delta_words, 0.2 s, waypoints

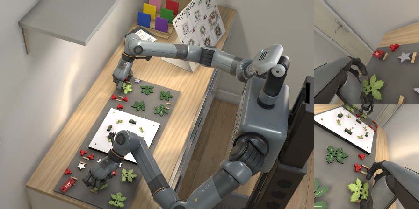R -51 1447 1456, 5 99 12, -57 13 -81, 30, tips 17 15 108, 27 78 109, 6 44 75, -13 40 67. L -123 1454 905, -5 99 -16, 77 14 62, 29, tips 18 -15 108, 27 -78 109, 6 -44 75, -13 -41 67. Base. Camera 1486, 5 73 68, 100 -7 0

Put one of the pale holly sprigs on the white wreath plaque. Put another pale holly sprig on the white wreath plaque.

R left 1 down 8 away 1 tipaway 1 close 1t499500500i500500500m500500500r500501500 L up 1 tipaway 0 close 1t500500500i500500500m500500500r500500500 B500500500
